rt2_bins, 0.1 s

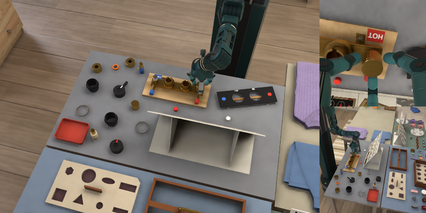R 344 -25 71, 0 0 -100, 17 98 0, 43, tips 0 -30 153, 26 15 152, -26 15 153. Base. Camera 1197 226 1321, -46 -25 -85, -43 90 -3

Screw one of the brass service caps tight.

0 128 129 128 129 129 165 180 128 128 128 128 128 128 128 128 128 128 128 128
